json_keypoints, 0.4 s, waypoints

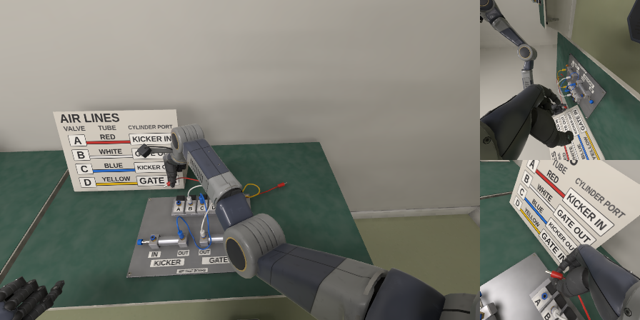R 556 206 118, -31 16 -94, 87 44 -22, 2, tips 15 35 124, 16 58 126, 7 45 63, -10 42 56, -22 42 51. L 227 384 225, 79 4 -62, -5 100 1, 41, tips 16 -8 124, 15 -85 125, 6 -44 74, -10 -40 66, -21 -39 60. Base. Camera 112 -1 696, 68 -3 -74, -5 -100 0
{"right": {"points": [593.5, 187.3, 230.1, 546.7, 201.1, 119.9, 565.9, 210.8, 115.2], "thumb": [15.1, 34.7, 124.2], "index": [15.7, 58.5, 125.6], "middle": [6.8, 44.8, 62.7], "ring": [-10.0, 42.2, 56.2], "little": [-21.7, 41.9, 50.8]}, "left": {"points": [133.0, 378.9, 298.8, 225.8, 414.4, 224.8, 228.7, 353.2, 224.5], "thumb": [15.5, -8.0, 124.2], "index": [15.4, -84.8, 125.2], "middle": [6.2, -43.8, 74.0], "ring": [-10.0, -40.0, 65.9], "little": [-21.2, -38.9, 59.6]}, "base": [0.0, 0.0, 0.000]}

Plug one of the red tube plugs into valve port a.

{"right": {"points": [567.5, 218.6, 246.6, 543.4, 215.0, 128.7, 560.0, 225.9, 126.7], "thumb": [16.1, 42.8, 121.8], "index": [16.9, 51.4, 122.9], "middle": [6.8, 44.8, 62.6], "ring": [-10.2, 42.4, 56.1], "little": [-21.2, 41.5, 51.0]}, "left": {"points": [132.9, 378.9, 298.7, 225.7, 414.4, 224.8, 228.6, 353.3, 224.4], "thumb": [15.5, -8.2, 124.2], "index": [15.4, -85.0, 125.2], "middle": [6.1, -43.9, 73.9], "ring": [-10.1, -40.1, 65.1], "little": [-21.0, -38.8, 59.6]}}
